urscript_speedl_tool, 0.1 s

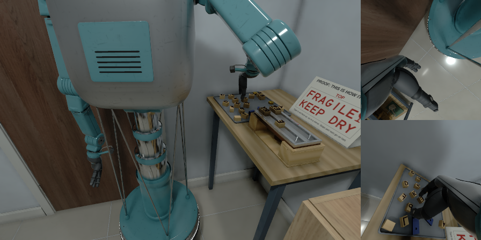R 272 357 797, 0 100 -1, 13 1 99, 26, tips 15 18 124, 15 76 126, 6 43 74. L -435 726 610, -4 57 -82, 25 -79 -56, 96, tips 15 12 123, 21 -106 124, 4 -106 125. Base. Camera 1268, -1 52 85, 100 3 0

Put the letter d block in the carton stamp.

speedl(in_tool([0.046, 0.068, 0.038, 0.00, -0.01, -0.70]), a=5) # right
rq_move(184) # right
set_thumb([0.000, 0.000, 0.000]) # right
set_index([0.000, 0.000, 0.000]) # right
set_middle([0.000, 0.000, 0.000]) # right
speedl(in_tool([0.000, 0.000, 0.000, 0.00, 0.00, 0.00]), a=5) # left
rq_move(0) # left
set_thumb([0.000, 0.000, 0.000]) # left
set_index([0.000, 0.000, 0.000]) # left
set_middle([0.000, 0.000, 0.000]) # left
set_base([0.000, 0.000, 0.00])
